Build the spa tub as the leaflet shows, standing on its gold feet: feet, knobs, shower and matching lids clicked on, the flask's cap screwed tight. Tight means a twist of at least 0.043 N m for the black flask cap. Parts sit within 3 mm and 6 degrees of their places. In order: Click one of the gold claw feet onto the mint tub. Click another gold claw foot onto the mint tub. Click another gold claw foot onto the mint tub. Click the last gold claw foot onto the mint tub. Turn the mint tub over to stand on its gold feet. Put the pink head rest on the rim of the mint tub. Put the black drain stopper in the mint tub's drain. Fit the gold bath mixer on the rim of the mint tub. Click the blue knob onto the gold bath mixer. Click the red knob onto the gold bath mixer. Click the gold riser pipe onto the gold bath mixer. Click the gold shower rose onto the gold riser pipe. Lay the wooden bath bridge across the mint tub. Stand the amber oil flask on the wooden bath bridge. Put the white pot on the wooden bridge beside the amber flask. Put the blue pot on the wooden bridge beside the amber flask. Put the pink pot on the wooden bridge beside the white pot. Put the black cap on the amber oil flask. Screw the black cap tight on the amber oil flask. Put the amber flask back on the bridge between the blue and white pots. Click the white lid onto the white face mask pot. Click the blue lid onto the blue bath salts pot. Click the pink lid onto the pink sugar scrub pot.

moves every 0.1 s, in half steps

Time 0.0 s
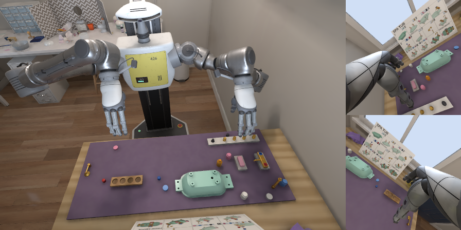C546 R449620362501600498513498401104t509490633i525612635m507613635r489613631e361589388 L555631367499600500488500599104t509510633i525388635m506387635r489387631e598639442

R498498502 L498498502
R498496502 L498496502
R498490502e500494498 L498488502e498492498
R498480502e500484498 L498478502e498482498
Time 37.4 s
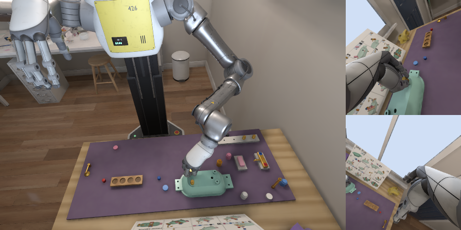C546 R431555345501600498507498400104t509490633i525612635m507613635r489613631e345523376 L509669335494600496572508569005t516463633i526443635m506441635r489453560e570618433

L500500504t495491497
L498498506t495491497
Lt495491497
L498500502t495491498
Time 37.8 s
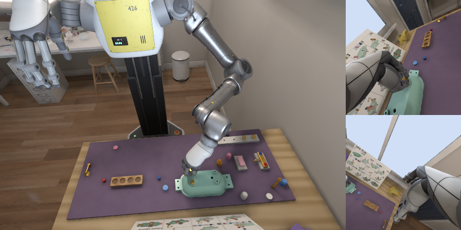C546 R431555345501600498507498400104t509490633i525612635m507613635r489613631e345523376 L509669336494600496572508569005t516463633i526443635m506441635r489453560e570618433

L498500500t495491498
Lt495491498
L500502502t495491497
Lt495491497
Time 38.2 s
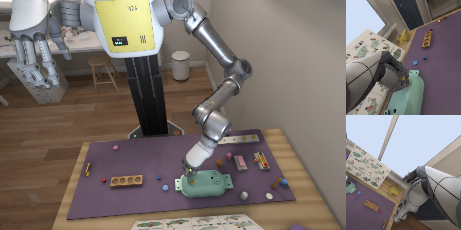C546 R431555345501600498507498400104t509490633i525612635m507613635r489613631e345523376 L509669336494600496572508569004t516463634i526443635m506441635r489453560e570618433

Lt495491497
Lt495491497
Lt495491497
L500498502t495491497
L500494502t495491497
L498492502t495491497
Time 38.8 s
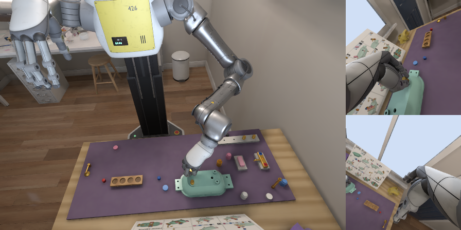C546 R431555345501600498507498400104t509490633i525612635m507613635r489613631e345523376 L509668336494600496572508569005t516463634i526443635m506441635r489453560e570618433

L498492502t495491497
L500494502t497494499i499500500m500506497
Lt497494499
Lt497494498
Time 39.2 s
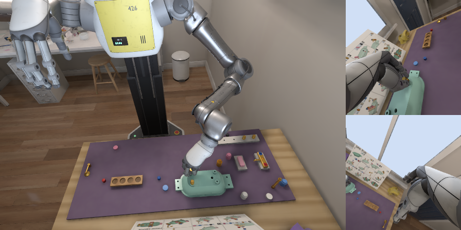C546 R431555345501600498507498400104t509490633i525612635m507613635r489613631e345523376 L509668336494600496572508569005t516463634i525443635m507441635r489453560e570618433

Lt497494498
Lt497494498
Lt497494498
Lt497494498
Lt497494498
Lt497494499
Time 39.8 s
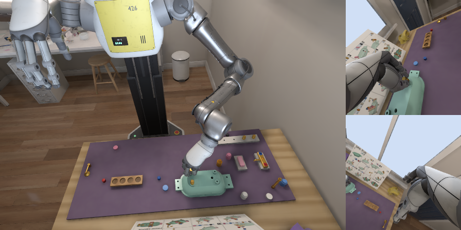C546 R431555345501600498507498400104t509490633i525612635m507613635r489613631e345523376 L509668336494600496572508569005t516463634i525443635m507441635r489453560e570618433

L498500502t497494499
L498502502496500498500t497494498r500500501
L498502502t497494498
L498502500t497494498
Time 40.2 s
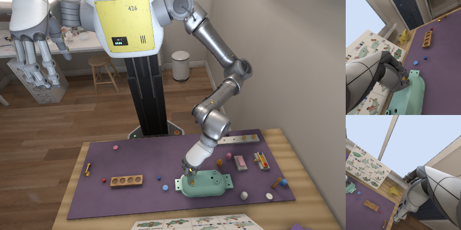C546 R431555345501600498507498400104t509490633i525612635m507613635r489613631e345523376 L509668335495600494572508569005t516463634i525443635m507441635r489453561e570619434

Lt497494498
L502500502t497494498
L502500504t497494498
L498500506t497494498
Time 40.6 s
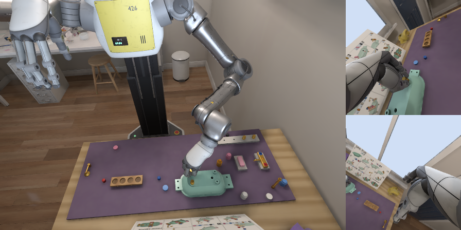C546 R431555345501600498507498400104t509490633i525612635m507613635r489613631e345523376 L509669335495600494572508569005t516463634i525443635m507441635r489453561e570619434

Lt497494499
L496500502t497494499
Lt497494498
L500498500t497493498
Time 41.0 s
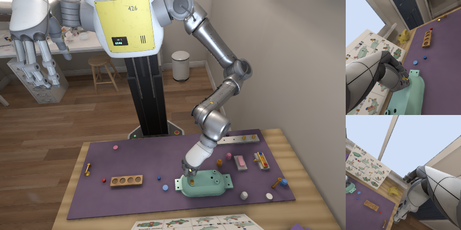C546 R431555345501600498507498400104t509490633i525612635m507613635r489613631e345523376 L509669336495600494572508569006t516464634i525443635m507441635r489453561e570619434

Lt497493498
L502496504t497494498
Lt497494498
L498498504t497494498
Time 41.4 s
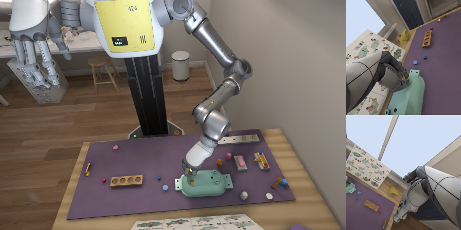C546 R431555345501600498507498400104t509490633i525612635m507613635r489613631e345523376 L509669336495600494572508569006t516464634i525442635m507441635r489453561e570619434

L496500502t497494498
Lt497494498
Lt497493498
L500498502t497493498
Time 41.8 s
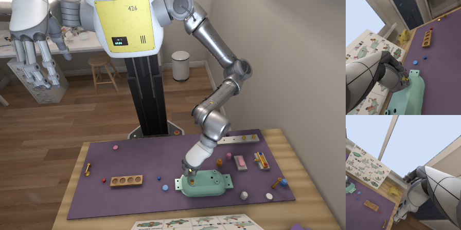C546 R431555345501600498507498400104t509490633i525612635m507613635r489613631e345523376 L509669336495600494572508569006t516464634i525442635m507441635r489453561e570619434

Lt497494498
Lt497494498
Lt497494498
L500500502t497494498
L500504502t497494498
L498506502t497494498
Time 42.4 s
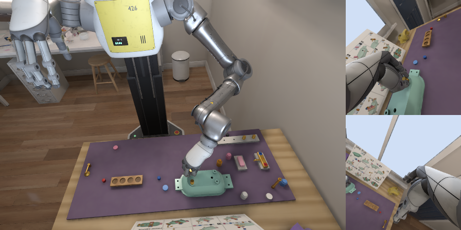C546 R431555345501600498507498400104t509490633i525612635m507613635r489613631e345523376 L509670336495600494572508569006t516464634i525442635m507441635r489453561e570619434

L498506502t497494499
L498504502t497493498
Lt497493498
L500502502t496492498m500507497
Lt496491497i500502499r500500499
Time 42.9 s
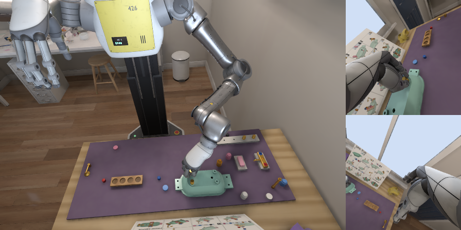C546 R431555345501600498507498400104t509490633i525612635m507613635r489613631e345523376 L509671335495600494572508569005t516463634i525442635m507441635r489453561e569619434

Lt497490497m499508496
Lt496490497
Lt496491497
Lt496491497
Lt496491497
Lt496491497
L498498502t496491498m500508496
L498494502t496491498
L498492502t496492498i500501500
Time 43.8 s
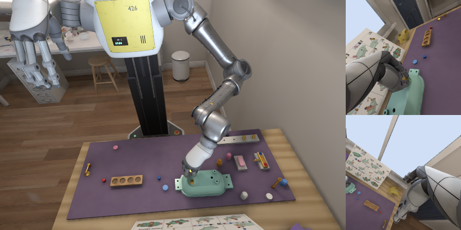C546 R431555345501600498507498400104t509490633i525612635m507613635r489613631e345523376 L509670336495600494572508569005t516463634i525443635m507441635r489453560e569619434

L498492502t496492497
Lt496492497
Lt496492497
Lt496492498
Lt496492498
Lt496491497
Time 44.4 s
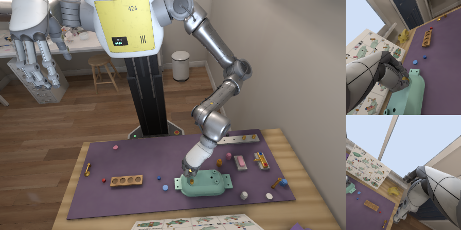C546 R431555345501600498507498400104t509490633i525612635m507613635r489613631e345523376 L509670335495600494572508569005t516463634i526442635m507441635r489453560e569619434

Lt496491497
Lt495491497
Lt495491497
Lt495491497m499509495
Lt498495499m500505498
L500502502t500501500i500501500m501500500
L500504502i500499500m500499500
hold
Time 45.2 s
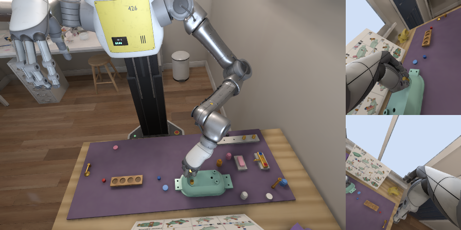C546 R431555345501600498507498400104t509490633i525612635m507613635r489613631e345523376 L509670335495600494572508569007t516464634i526442635m507441636r489453560e569619434

Lt500501500i500498500m499499500
Li500498500m500498500
Lt499505500i500494500m500494500r500500501
Lt498510500i500488500m500488500r500502505
L498492502t498511500i500486500m500487500
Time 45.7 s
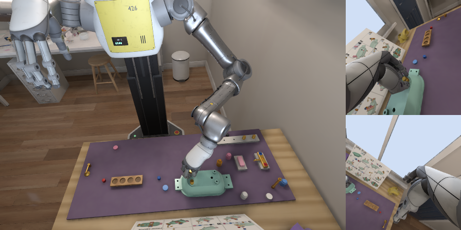C546 R431555345501600498507498400104t509490633i525612635m507613635r489613631e345523376 L509671335495600494572508569018t515469634i526435635m507434635r489454562e569619434

L498480502t499506500r500501506
L502468504500496500500t500501500r500501506
L507460509500490500500t500498500m500499500r500501505
L526460522500484500500r500501504
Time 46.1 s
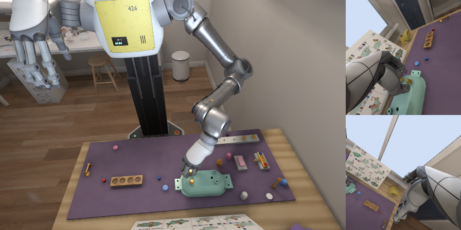C546 R431555345501600498507498400104t509490633i525612635m507613635r489613631e345523376 L510665336495600494570508571033t514475634i526425635m507425635r489456569e571618435

L551468540500478500500
L568476552500474500500e528498570
L580484559500474500500e530496581
L583492563500474500500
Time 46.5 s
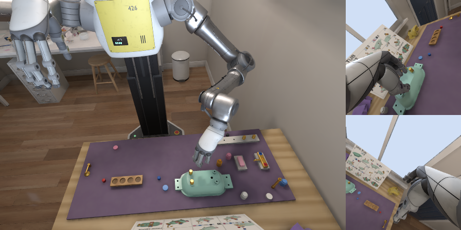C546 R431555345501600498507498400104t509490633i525612635m507613635r489613631e345523376 L523659346496600493556508582032t515474634i526425635m507425635r489456571e577617450

L581500565500474500500
L581504565502476500500
L583504565502476500500
L583506565500476500500
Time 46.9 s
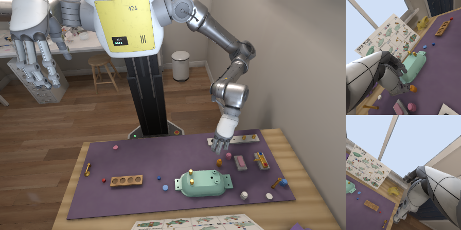C546 R431555345501600499507498400104t509490633i525612635m507613635r489613631e345523376 L542660359496600492540509591032t515474634i526425635m507425635r489456571e583613469

L585508565500476498500
L583510563502476498500
L581514561502476500500
L579520560500476500500
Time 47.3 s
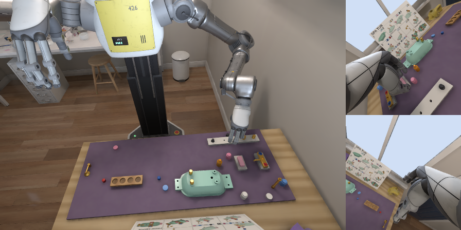C546 R431555345501600498507498400104t509490633i525612635m507613635r489613631e345523376 L560662373497600492523508597032t515474634i526425635m507425635r489456571e585608487

L579524561500474498500
L574530558500474498500e475510560
L564534553500474498500e470520550
L547536540500478498500e469526534
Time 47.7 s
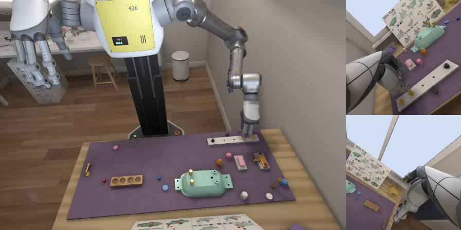C546 R431555345501600498507498400104t509490633i525612635m507613635r489613631e345523376 L576669385499600492504508600032t515474634i526425635m507425635r489456571e580609502

L528534524500482498500e469532518
L513530511502486500500e474532504
L504522504
L500512502500498498500
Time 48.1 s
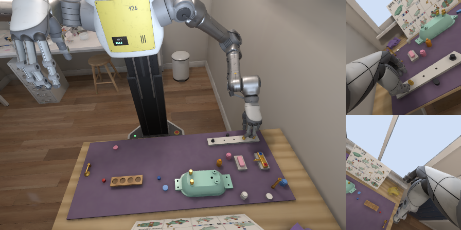C546 R431555345501600498507498400104t509490633i525612635m507613635r489613631e345524376 L581675388499600492494508600032t515474634i526425635m507425635r489456571e575614504

L498506502
hold
hold
hold
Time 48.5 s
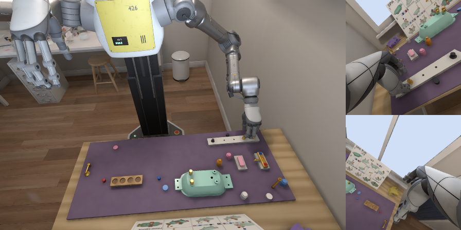C546 R431555345501600498507498400104t509490633i525612635m507613635r489613631e345523376 L581676388500600492494508599032t515474634i526425635m507425635r489456571e575615504

L496512500
L494524498
L496526498
L498520500
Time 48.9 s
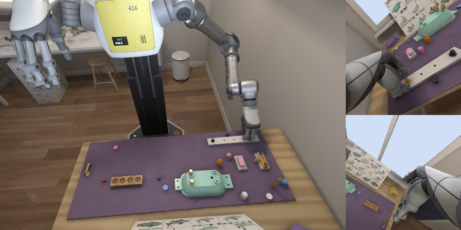C546 R431555345501600498507498400104t509490633i525612635m507613635r489613631e345523376 L581681387500600492494508600032t515474634i526425635m507425635r489456571e573617503

L500516502
L498510502
L498506500
hold
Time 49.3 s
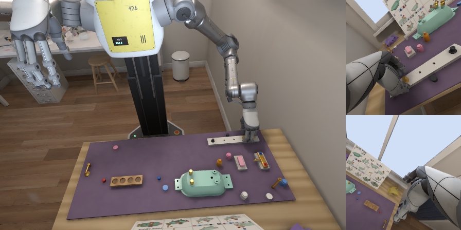C546 R431555345501600498507498400104t509490633i525612635m507613635r489613631e345523376 L581684387500600492494508600032t515474634i526425635m507425635r489456571e572619502

L498500502
hold
hold
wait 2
Lt500497500i500502500m500504500
